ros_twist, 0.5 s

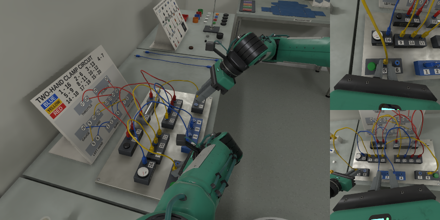R 524 -178 236, 57 15 -81, 24 -97 0, 22. L 540 20 75, 59 -8 -81, -14 -99 0, 12. Base. Camera 436 429 684, 25 -72 -65, -94 -33 -1

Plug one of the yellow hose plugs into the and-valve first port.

right_twist: {linear: {x: 0.000, y: 0.000, z: 0.000}, angular: {x: 0.00, y: 0.00, z: 0.00}}
right_gripper: {position: 0.022}
left_twist: {linear: {x: 0.000, y: 0.001, z: -0.024}, angular: {x: 0.00, y: 0.00, z: 0.00}}
left_gripper: {position: 0.000}
cmd_vel: {linear: {x: 0.000, y: 0.000}, angular: {z: 0.000}}
